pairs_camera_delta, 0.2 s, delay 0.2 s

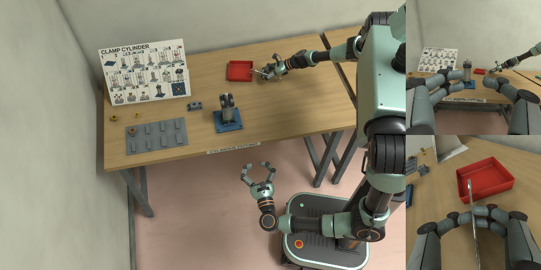R 308 -317 1886, -77 23 60, 31 -69 65, 0, tips 0 -10 129, 12 6 130, -12 6 131. L 202 109 1387, -17 -87 46, 98 -19 1, 29, tips 0 24 129, 12 -23 131, -12 -23 131. Base. Camera 2317, -9 -54 -84

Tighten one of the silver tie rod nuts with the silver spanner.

R: position x=+1 y=+6 z=-1 rotation rx=-8.9 ry=+1.3 rz=+3.5 thumb thumb_x=+0 thumb_y=+7 thumb_z=-5 index index_x=+0 index_y=-4 index_z=-2 middle middle_x=+0 middle_y=-5 middle_z=-3 | L: position x=+0 y=+0 z=+0 rotation rx=+0.0 ry=+0.0 rz=+0.0 grip=-1 thumb thumb_x=+0 thumb_y=+0 thumb_z=+0 index index_x=+0 index_y=+1 index_z=+0 middle middle_x=+0 middle_y=+0 middle_z=+0 | base forward=+0 left=+0 turn_left=+0.0
